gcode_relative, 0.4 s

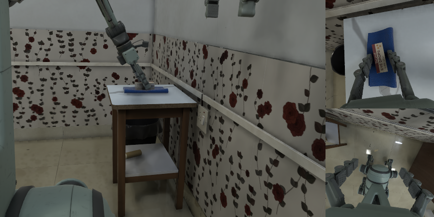R 479 54 777, 0 0 -100, 0 -100 0, 116. L 470 730 517, 49 4 -87, 9 -100 0, 48. Camera 246 -413 761, 25 92 -29, 97 -25 5

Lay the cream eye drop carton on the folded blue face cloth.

T1 G91 G1 X0.0 Y-0.1 Z0.0
T2 G91 G1 X-14.3 Y-1.6 Z63.1
